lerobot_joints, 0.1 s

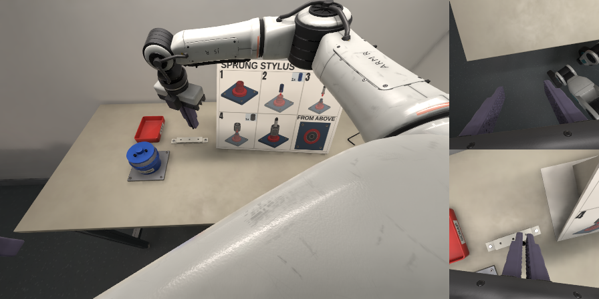R joints 96 24 -100 82 -94 88 -66, 547 -149 94, 12 -16 -98, -82 -57 0, 7. L joints 116 70 -104 123 -77 94 24, 362 300 173, 0 0 -100, -48 -88 0, 75. Torso joints 378. Base. Head -30 53. Camera 134 -37 489, 52 -30 -80, -50 -86 0
{"right_j1.pos": 96.0, "right_j2.pos": 23.8, "right_j3.pos": -99.8, "right_j4.pos": 82.3, "right_j5.pos": -94.3, "right_j6.pos": 87.8, "right_j7.pos": -66.5, "right_grip.pos": 6, "left_j1.pos": 116.4, "left_j2.pos": 69.6, "left_j3.pos": -103.9, "left_j4.pos": 122.7, "left_j5.pos": -76.5, "left_j6.pos": 94.4, "left_j7.pos": 23.8, "left_grip.pos": 58, "t1.pos": 378.4, "forward.pos": 0.0, "left.pos": 0.0, "turn_left.pos": 0.0, "pan.pos": -30.2, "tilt.pos": 53.1}

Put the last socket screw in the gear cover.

{"right_j1.pos": 96.2, "right_j2.pos": 22.5, "right_j3.pos": -99.2, "right_j4.pos": 81.4, "right_j5.pos": -93.7, "right_j6.pos": 88.1, "right_j7.pos": -69.1, "right_grip.pos": 0, "left_j1.pos": 116.4, "left_j2.pos": 69.7, "left_j3.pos": -103.9, "left_j4.pos": 122.7, "left_j5.pos": -76.5, "left_j6.pos": 94.4, "left_j7.pos": 23.7, "left_grip.pos": 58, "t1.pos": 378.5, "forward.pos": 0.0, "left.pos": 0.0, "turn_left.pos": 0.0, "pan.pos": -30.1, "tilt.pos": 53.0}
